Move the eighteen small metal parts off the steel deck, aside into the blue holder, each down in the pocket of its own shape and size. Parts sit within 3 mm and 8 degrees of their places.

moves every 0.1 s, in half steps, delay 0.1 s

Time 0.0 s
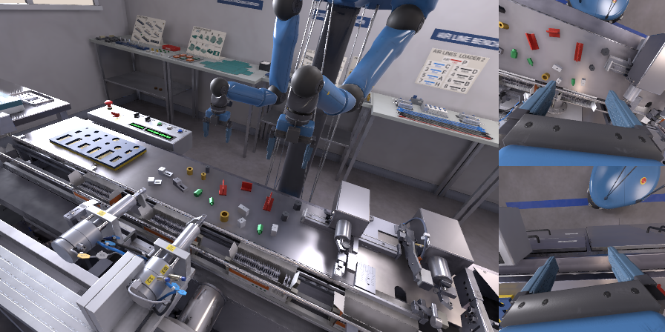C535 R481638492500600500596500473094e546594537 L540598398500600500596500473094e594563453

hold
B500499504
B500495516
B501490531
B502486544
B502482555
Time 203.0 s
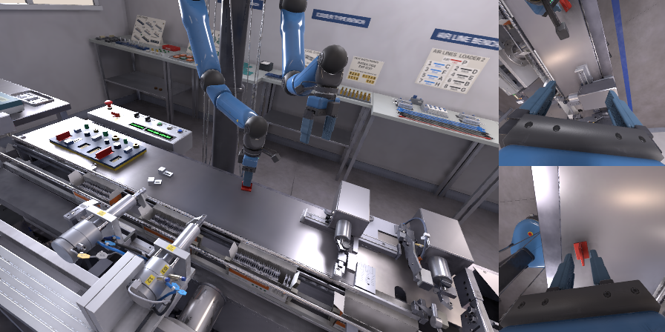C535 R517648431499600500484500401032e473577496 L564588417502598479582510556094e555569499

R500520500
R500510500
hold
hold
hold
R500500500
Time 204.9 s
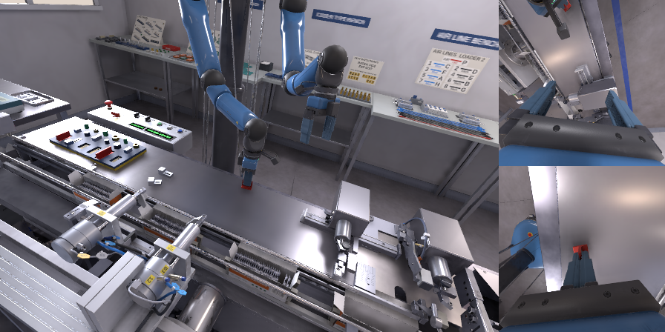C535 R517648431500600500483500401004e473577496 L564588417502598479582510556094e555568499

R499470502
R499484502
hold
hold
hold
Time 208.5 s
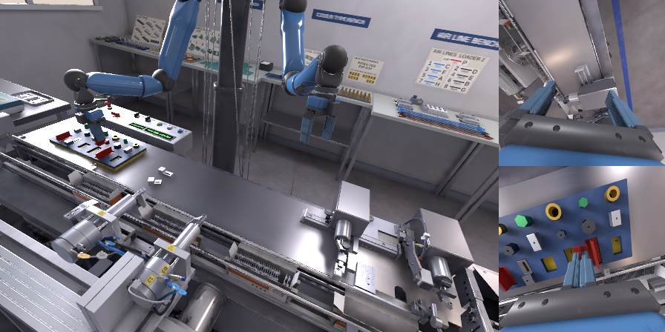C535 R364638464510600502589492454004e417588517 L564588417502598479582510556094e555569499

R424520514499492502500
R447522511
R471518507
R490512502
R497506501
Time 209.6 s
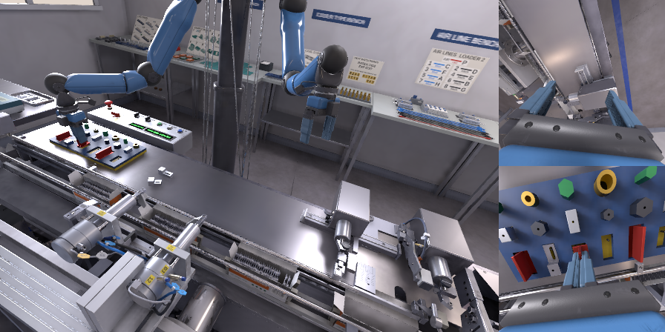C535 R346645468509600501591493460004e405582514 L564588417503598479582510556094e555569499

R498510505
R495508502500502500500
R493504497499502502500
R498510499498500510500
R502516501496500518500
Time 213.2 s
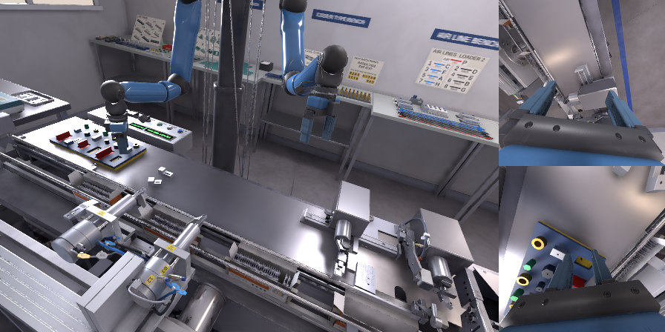C535 R396641453500600499527499404036e433593524 L564588417503598479582510556094e555568499

R564506480500538500500
R564506480501538498500
R564510480501538498500
R564512480498538499500
R568514480498538499500
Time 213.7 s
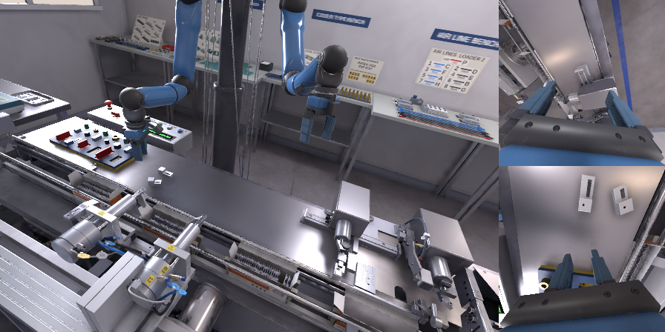C535 R414643448500600500491500400036e437593524 L564588417503598479582510556094e555568499

R573516480501534498500
R568514480500524500500
R557512482500514500500
R536506488
R518502495
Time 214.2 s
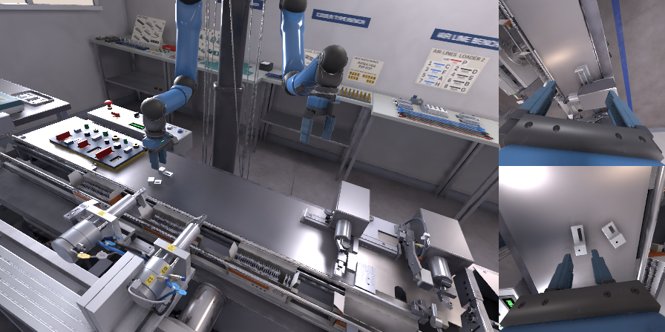C535 R432647442499600500465500406036e441593522 L564588417503598479582510556094e555569499

hold
hold
R499500502
hold
R500502500
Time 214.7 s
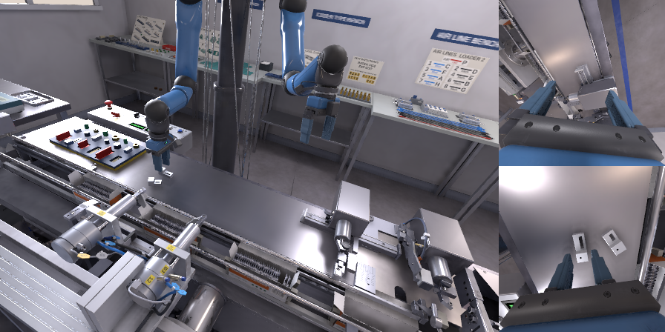C535 R434648442500600500465500406036e441593521 L564588417503598479582510556094e555569499

R501510498
R502520501500502500500
R502520501
R500516500
R500508500
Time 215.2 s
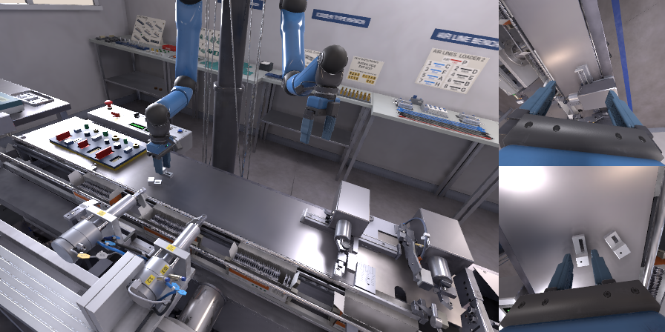C535 R434651442500600500464500407036e441593521 L564588417502598479582510556094e555569499

hold
hold
R500500500498500499464
hold
R500498500500500500500
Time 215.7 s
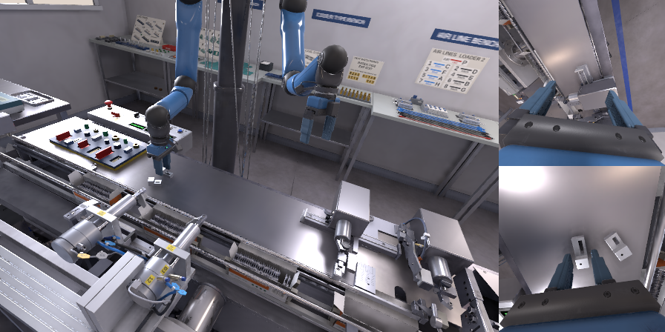C535 R434653442500600500464500407036e441593521 L564588417502598479582510556094e555569499

R500498500
hold
hold
R499498502
R499484502
R500468500
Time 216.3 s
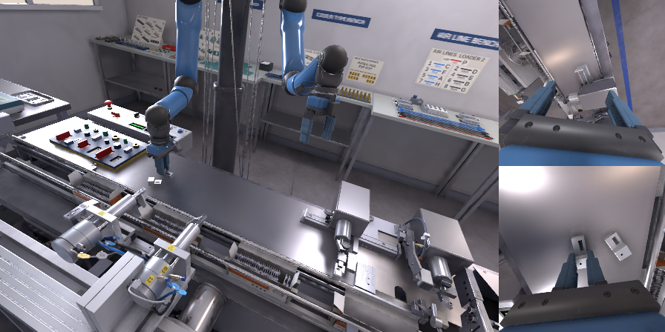C535 R434652442500600500464500407021e441593521 L564588417502598479582510556094e555569499

R500458500
R502456501
R502468501
R500484500
hold
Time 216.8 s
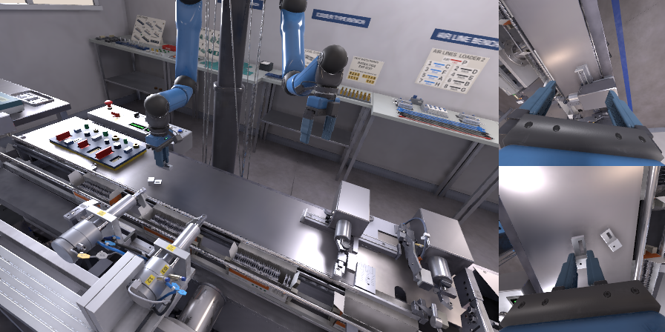C535 R434643442500600499464500407021e441593521 L564588417502598479582510556094e555568499

hold
hold
R477492507500498500500
R455486513500494500500
R440486517500482500500
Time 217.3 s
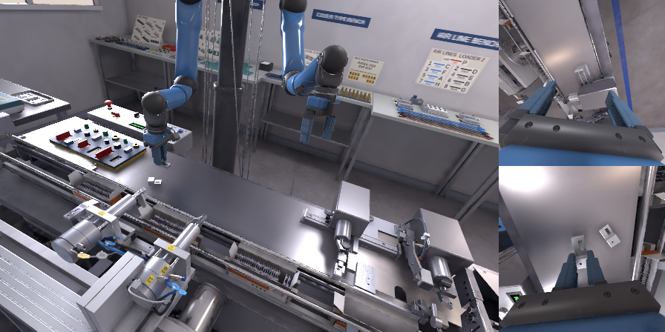C535 R431641442500600500466500406021e441593521 L564588417502598479582510556094e555569499

R432484515501472503500
R437486513502468505500
R444490512503464503500
R449492512501464503500
R449492512501466503500
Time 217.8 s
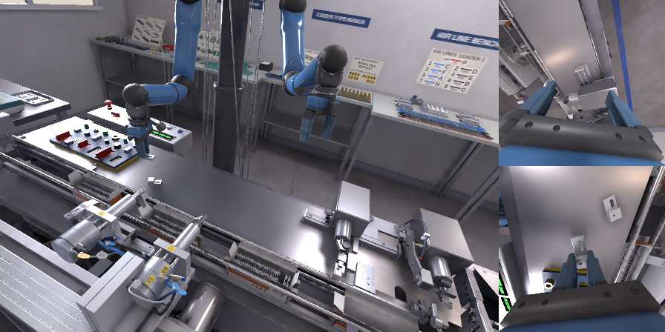C535 R414638446498600500493500400021e437593522 L564588417502598479582510556094e555569499

R449494512503466503500
R447494511503464503500
R449496512504464502500
R449498512504466502500
R448498514504466502500
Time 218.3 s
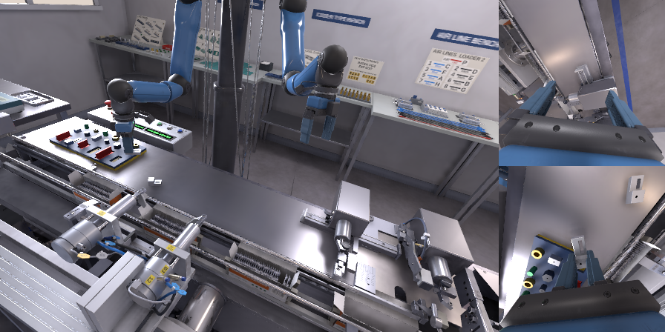C535 R400637450496600502527503404021e434592521 L564588417502598479582510556094e555569499

R447498516504464502500
R447498516504464502500
R450498515504466502500
R450498513504466502500
R449500512504464500500
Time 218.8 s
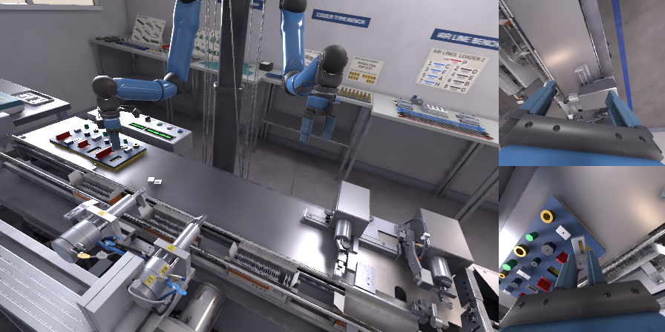C535 R386637454494600504557506418021e430591519 L564588417502598479582510556094e555569499

R447500511506464501500
R447498511506466501500
R448502514504466500500
R448504514504466500500
R444508517504466500500
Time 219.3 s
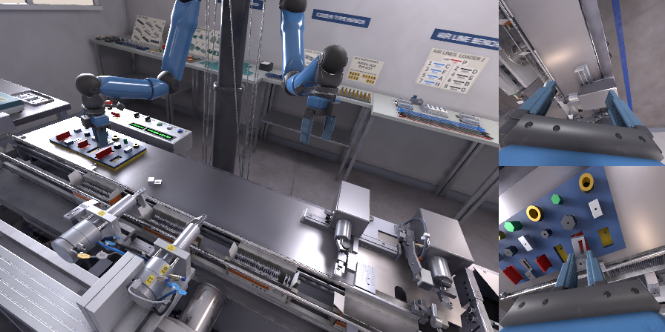C535 R371637457493600506581509442021e424589516 L564588417502598479582510556094e555569499

R440514517505468498500
R446526513504478500500
R458532510502488501500
R477526507
R495514502
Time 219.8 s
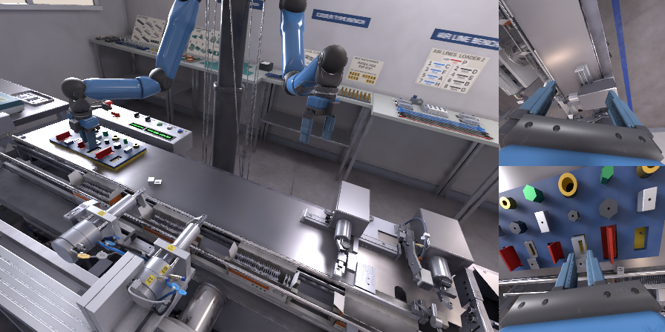C535 R358644460493599508591510460021e417587514 L564588417503598479582510556094e555569499

R502508501
R502506501
R500502500
hold
hold
hold
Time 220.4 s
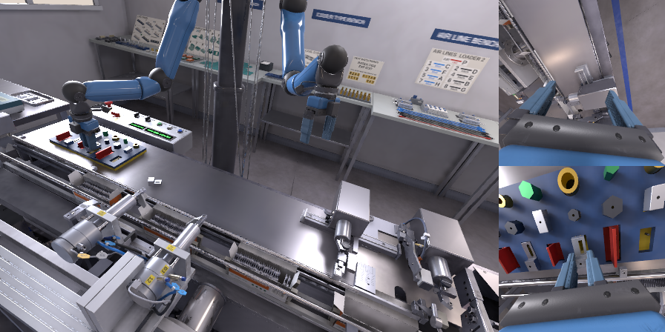C535 R357645460492599508591510460021e417587514 L564588417502598479582510556094e555569499

R501504498
R502508496498502499500
R501508492
R501506492498500499500
R500508496491500491500
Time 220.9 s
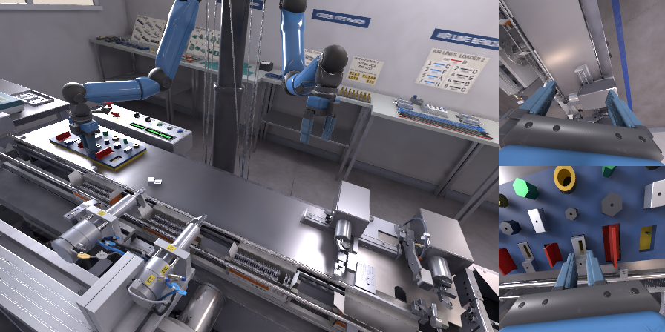C535 R358647460493599508591509459021e416586513 L564588417502598479582510556094e555568499

R496512498482500485500
R496510498487500490500
hold
hold
hold
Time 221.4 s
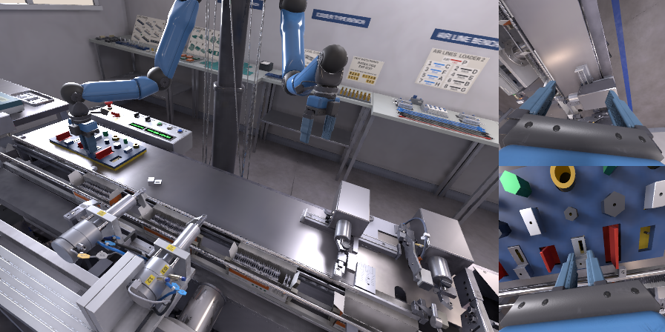C535 R357649460501600500591500459021e415586515 L564587418502598479582510556094e555569499

R499500497497500501515
hold
hold
hold
hold
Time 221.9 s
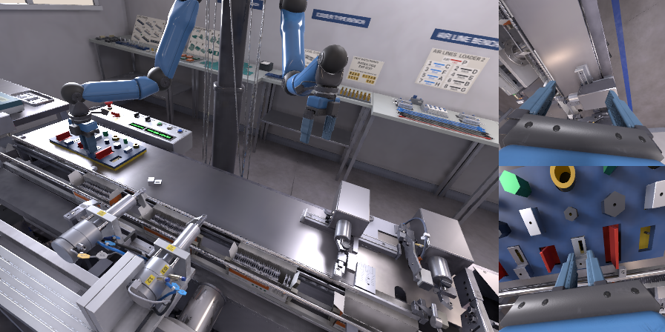C535 R357649460500600500591500459024e415586515 L564588418502598479582510556094e555569499

hold
R502496501
R504482502
R508466497
R530460487501504498500
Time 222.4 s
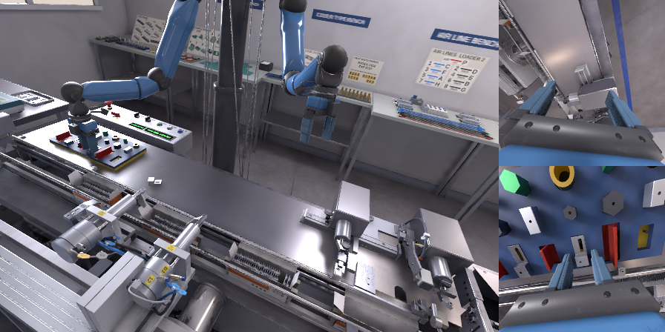C535 R358648459500600499591500459036e415587515 L564588417503598479582510556094e555569499

R555464476501510498500
R571478469502522501500
R580490464502530501500
R578498463500534500500
R576502464498536499500
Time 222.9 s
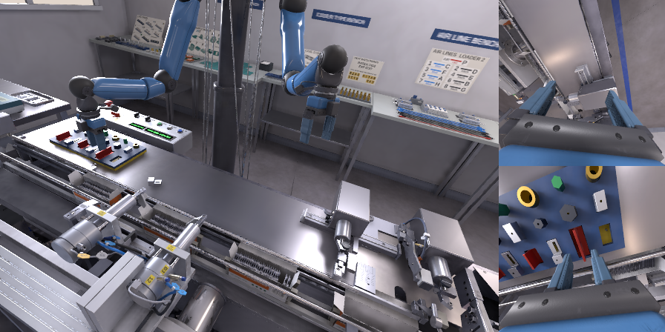C535 R372640452500600500584500446036e422588515 L564588417503598479582510556094e555569499

R572500467498536499500
R574498468501536498500
R572502467501536498500
R571504464498536499500
R573506465498536499500
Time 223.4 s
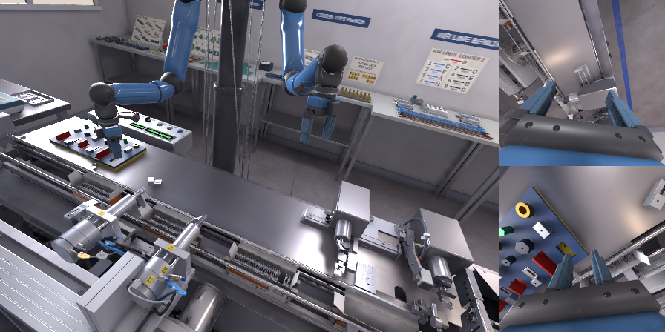C535 R393640443500600500561500421036e429589514 L564588417503598479582510556094e555568499

R577508467500536500500
R575510466500536500500
R572512467498536499500
R575516466498534499500
R576520464501532498500
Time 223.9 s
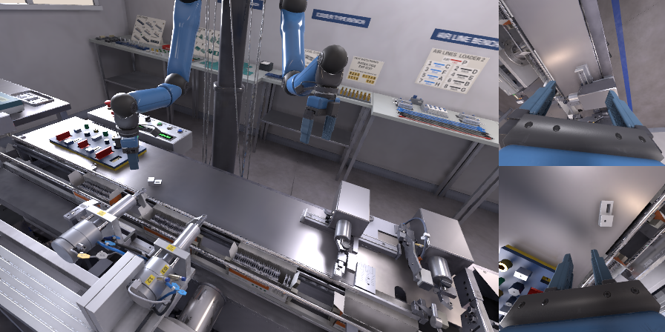C535 R413643433499600500530500405036e434589510 L564588417503598479582510556094e555568499

R566518466501522498500
R551514475498512499500
R531508485
R513504495
R504500500
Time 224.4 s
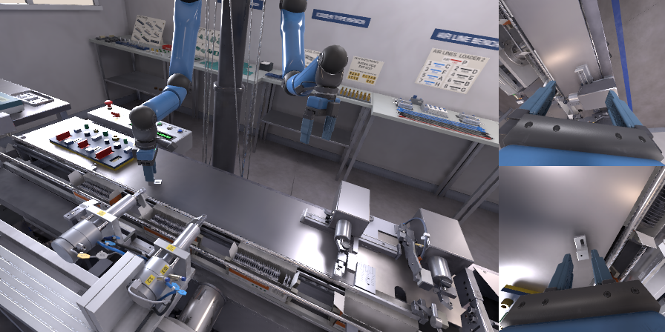C535 R429647425500600500513500401036e438587505 L564588417502598479582510556094e555569499

hold
hold
R500500500
R500502500
R500512500
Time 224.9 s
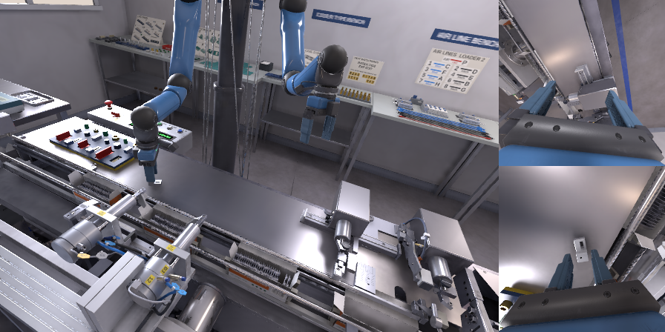C535 R429648425500600500513500401036e438587505 L564588417502598479582510556094e555569499

R502520501
R501522503
R502518501
R502512501
R500502500
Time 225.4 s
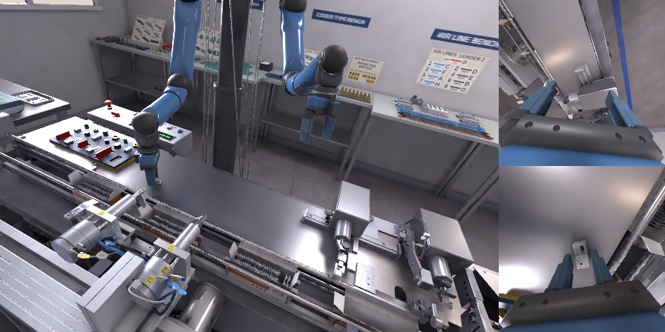C535 R430653425500600500513500401036e439587505 L564588417502598479582510556094e555569499

hold
hold
R500500500502500501464
hold
hold
hold
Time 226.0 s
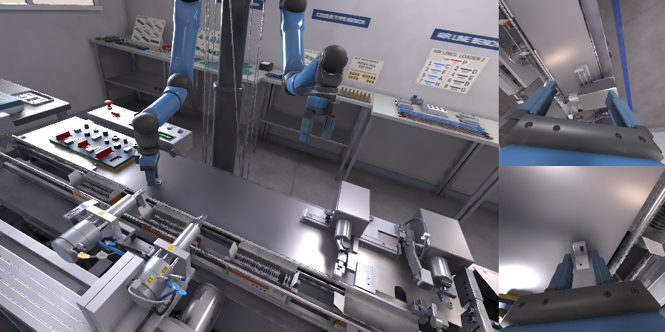C535 R430653425500600500513500401036e439587504 L564588417502598479582510556094e555568499

hold
hold
R499496502
R499484502
R502468501
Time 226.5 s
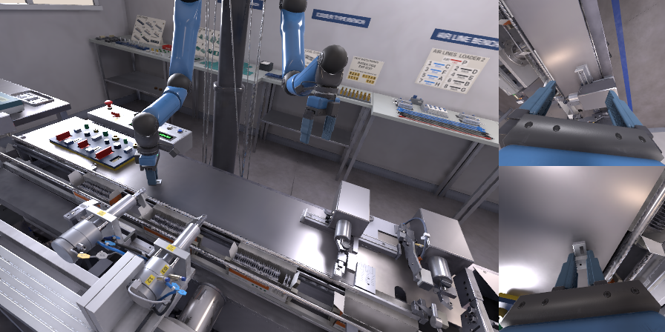C535 R430652425500600500513500401021e439587504 L564588417502598479582510556094e555569499

R502458501
R500456500
R498468499
R500482500
hold
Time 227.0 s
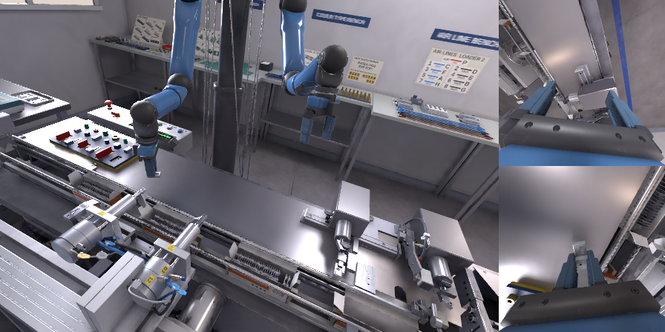C535 R430643425499600500513500401021e439587504 L564588417502598479582510556094e555568499

R500498500
hold
hold
R479496512500496500500
R456492524501490498500
R447490529500480496500
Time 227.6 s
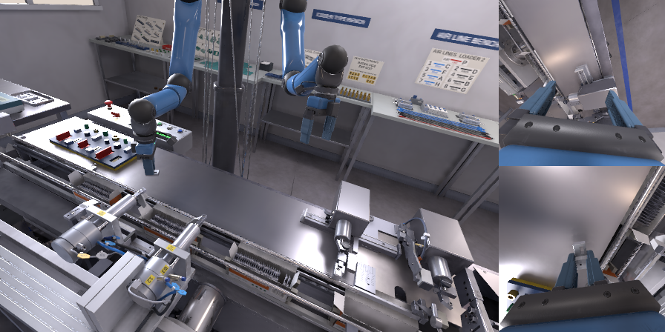C535 R427642427500600500516500401021e438587505 L564588417502598479582510556094e555568499

R448490527502470496500
R453492527501466498500
R455492526501464498500
R456496524502464496500
R457496522500466496500
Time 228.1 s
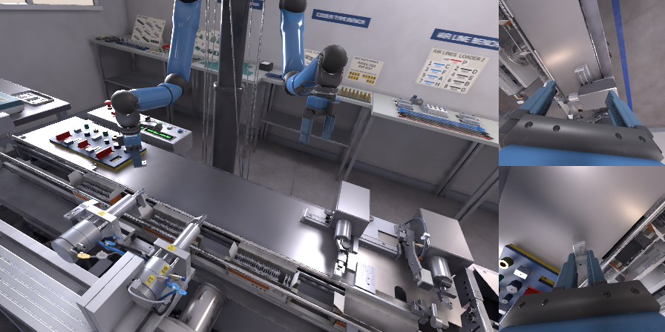C535 R413640434503600501544500410021e434589510 L564588417502598479582510556094e555569499

R456498524500466496500
R456498524500464496500
R456500524498464495500
R454500525497464497500
R455502526497464497500
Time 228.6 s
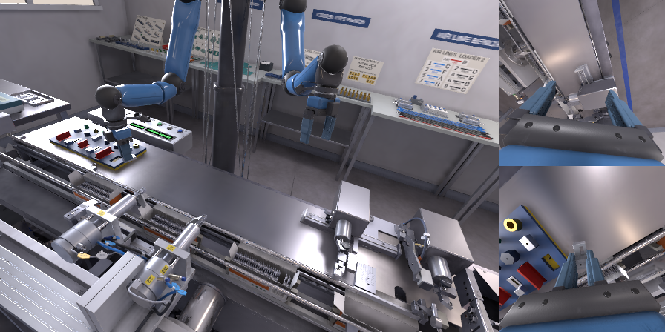C535 R401640441507600502571496430021e430589512 L564588417502598479582510556094e555569499

R458504525497466497500
R455506526495466496500
R453508527495466496500
R455516526497476497500
R460520521498486499500
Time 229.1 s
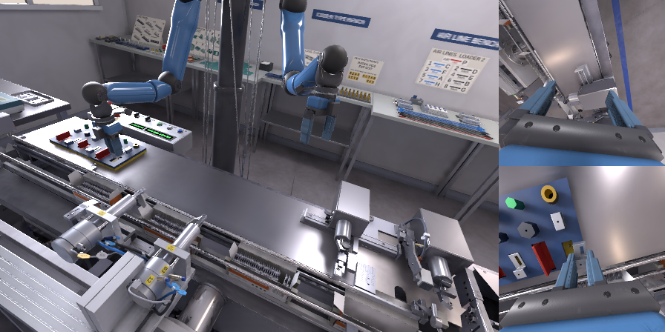C535 R389641448511599501589490456021e426589514 L564588417502598479582510556094e555569499

R475518513
R490512502
R500508500
R503506499
hold
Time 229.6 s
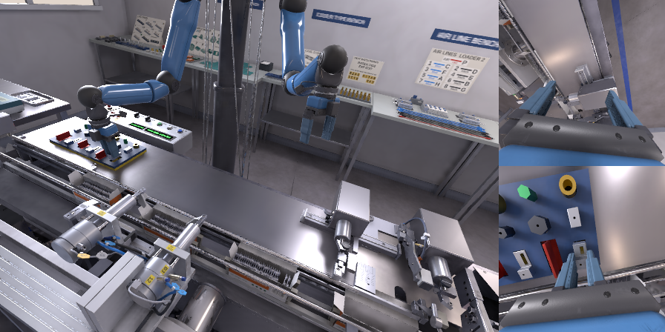C535 R384646450511599501591490460021e424589515 L564588417502598479582510556094e555569499

hold
hold
R500504500
R501510498
R497508497
R495506498501498503500
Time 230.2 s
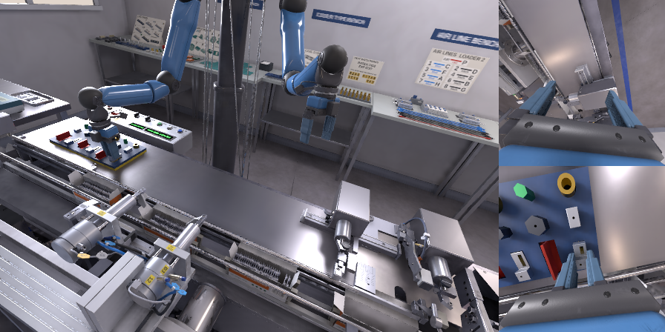C535 R384647450511599501591490460021e424589515 L564588417503598479582510556094e555569499

R498510499501500513500
R502514501498500523500
R502510501497500516500
R500504500499500506500
hold
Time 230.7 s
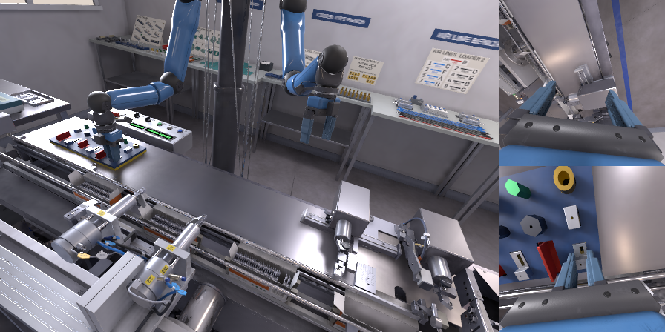C535 R385650450500600501592500460021e427590517 L564588417502598479582510556094e555569499

hold
R500500500500500500540
R500500500500500500540
R500500500500500500540
R500500500500500500540
R500502500500500500540
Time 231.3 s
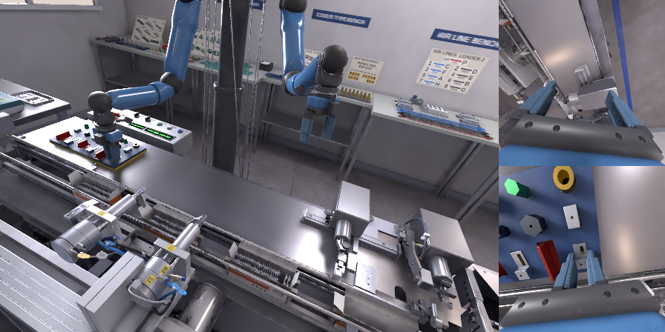C535 R384650449499600501592501460029e427590517 L564588417502598479582510556094e555568499

R500500500500500500533
hold
hold
hold
hold
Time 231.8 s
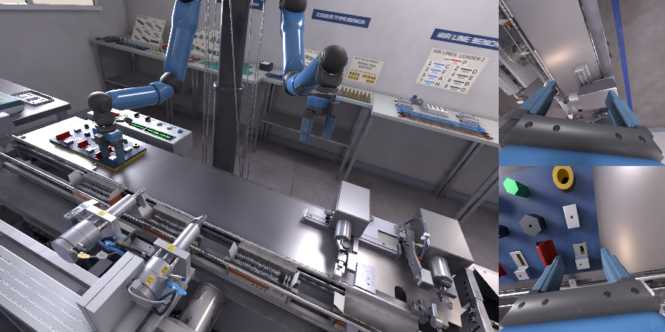C535 R384650449499600501592501460076e427590517 L564588417502598479582510556094e555569499

R499496502
R501480503
R500460504
R506434507497500501500
R510416511497500503500
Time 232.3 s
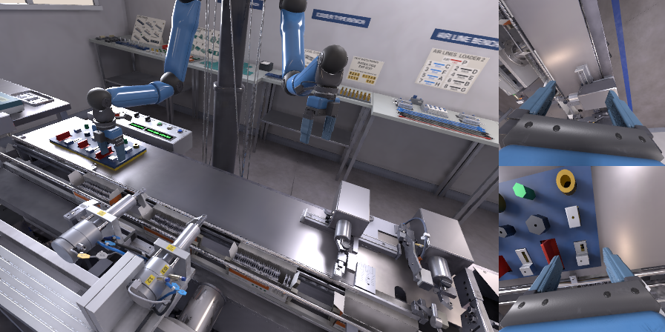C535 R384645450499600501592501460077e427590517 L564588417503598479582510556094e555568499

R512408517494500504500
R511410518491500505500
R515434524494500504500
R520462529497500501500
R525490533
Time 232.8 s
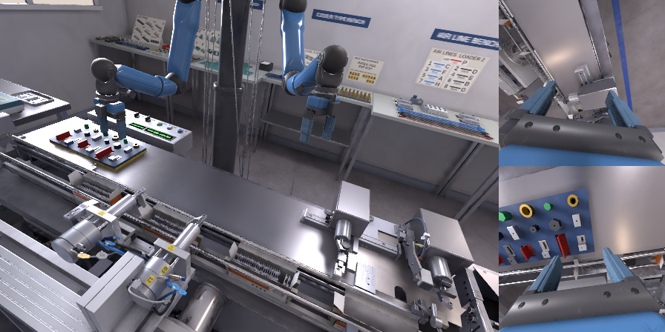C535 R388623454495600494592502460077e430592521 L564588417502598479582510556094e555568499

R526510536
R518512528
R508506517
hold
L500500500
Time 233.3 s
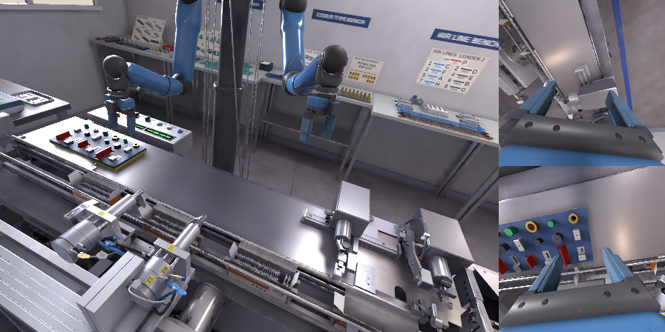C535 R393623462495600494592502460077e435594529 L564588417502598479582510556094e555568499

hold
hold
hold
hold
hold
hold
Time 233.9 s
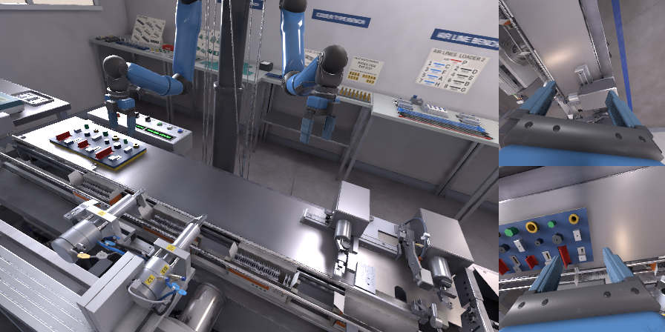C535 R393623462496600494592502460077e435594529 L564588417502598479582510556094e555569499

hold
hold
hold
hold
hold
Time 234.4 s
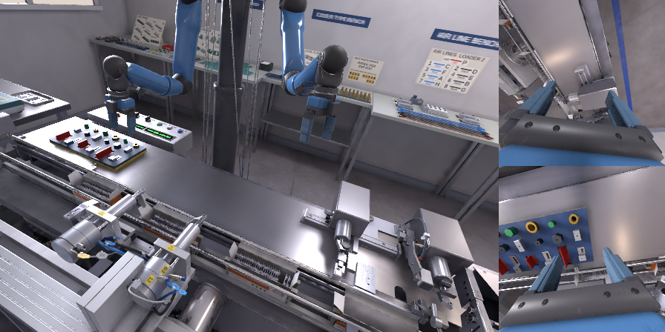C535 R393623462496600494592502460077e435594529 L564588417502598479582510556094e555569499

hold
hold
hold
hold
hold
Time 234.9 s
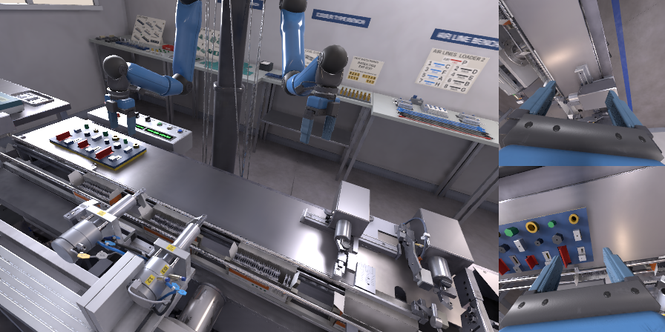C535 R393623462496600494592502460077e435594529 L564588417502598479582510556094e555569499

done
